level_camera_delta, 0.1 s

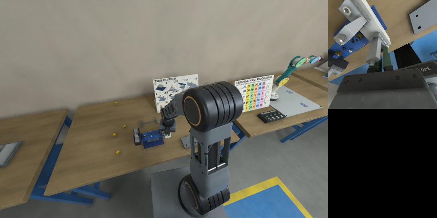R 25 617 383, 0 100 0, 99 0 -14, 8. Base. Head -10 46. Camera 763, 0 72 69, 100 0 0

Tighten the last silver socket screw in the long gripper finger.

R499500500500508500492 B500500500 E501500
